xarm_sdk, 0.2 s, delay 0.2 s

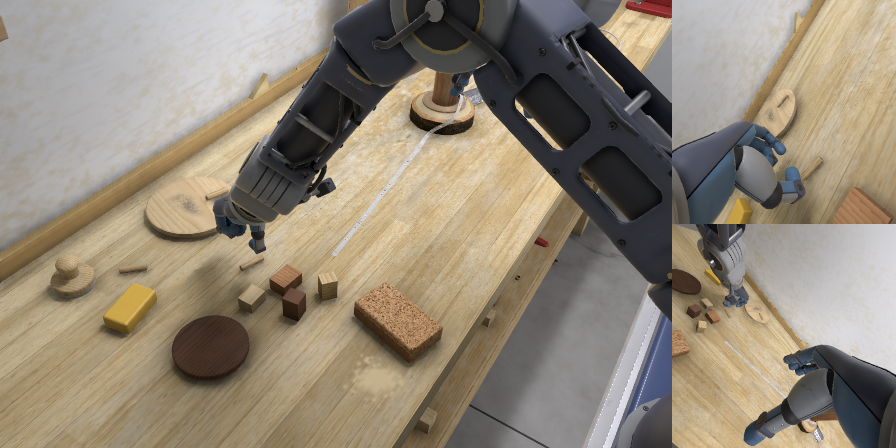R 558 -161 269, 0 0 -100, 100 0 0, 81, tips 13 -10 103, 18 89 104, 3 90 105, -11 90 102. L 809 54 48, 0 0 -100, -96 27 0, 12, tips 14 -22 90, 14 -57 91, 5 -36 63, -8 -34 56. Camera 336 538 667, 41 -63 -66, -83 -56 2
right.set_servo_cartesian([558.3, -161.2, 269.2, -179.9, 0.1, 89.9])
right.set_gripper_position(850)
right.move_thumb(12.5, -10.3, 103.3)
right.move_index(17.8, 89.0, 104.3)
right.move_middle(3.3, 89.6, 105.3)
right.move_ring(-10.6, 89.9, 102.2)
left.set_servo_cartesian([809.0, 53.9, 48.1, 179.7, -0.1, -105.5])
left.set_gripper_position(125)
left.move_thumb(13.9, -21.9, 90.2)
left.move_index(14.3, -56.6, 91.2)
left.move_middle(5.2, -36.2, 62.5)
left.move_ring(-8.4, -33.7, 55.7)

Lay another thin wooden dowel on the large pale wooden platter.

right.set_servo_cartesian([558.3, -161.3, 269.2, -179.9, 0.1, 89.9])
left.set_servo_cartesian([808.8, 53.6, 3.9, 179.8, 0.0, -105.4])
left.set_gripper_position(130)
left.move_thumb(13.9, -21.2, 90.0)
left.move_index(14.1, -56.3, 91.0)
left.move_middle(5.2, -36.3, 62.7)
left.move_ring(-7.6, -33.6, 55.3)
